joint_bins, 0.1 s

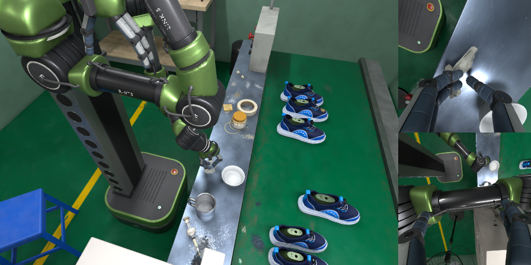R joints -1 77 130 -1 113 0, 262 -217 1399, 0 0 -100, 100 0 0, 126, tips 0 -75 146, 12 74 147, -12 74 147. L joints -48 6 91 -45 -81 -109, 453 -51 768, 12 5 -99, 91 38 13, 5, tips 0 11 145, 12 -11 146, -12 -11 147. Torso joints 606. Camera 573 -612 1680, -19 61 -77, 96 29 -1

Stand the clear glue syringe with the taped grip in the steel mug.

128 128 128 128 128 128 255 128 128 128 128 128 128 128 128 128 127 130 126 127 126 130 15 128 128 128 128 128 128 128 128 128 128
